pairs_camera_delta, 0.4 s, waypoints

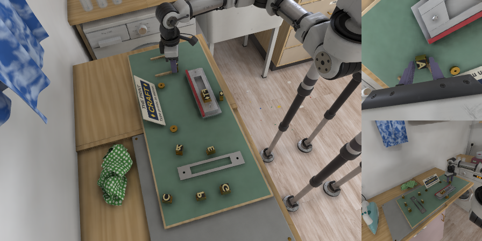R -25 -222 993, 8 54 84, 0 84 -54, 38. Base. Camera 1624, -8 -53 -84

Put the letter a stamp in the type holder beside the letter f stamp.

position x=+0 y=+0 z=+0 rotation rx=+0.2 ry=+0.1 rz=-0.1 grip=-2
